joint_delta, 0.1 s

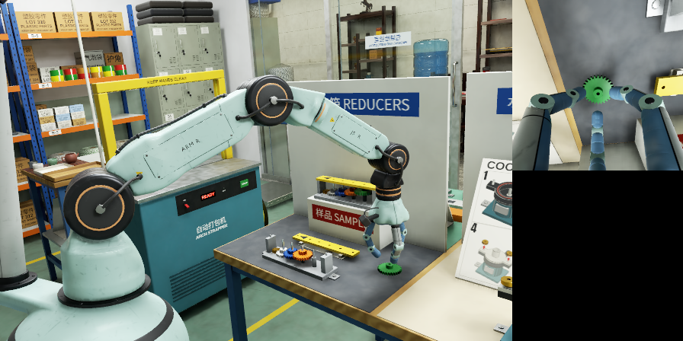R joints 39 56 63 6 55 -77, 479 -414 49, 0 0 -100, 82 57 0, 39, tips 0 -28 147, 24 14 147, -24 14 147. Torso joints 280. Base. Camera -543 -629 553, 84 48 -25, 47 -88 -9

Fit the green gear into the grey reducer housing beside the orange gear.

R499510494500496531501t500499500i500501500m500500500 B500500500
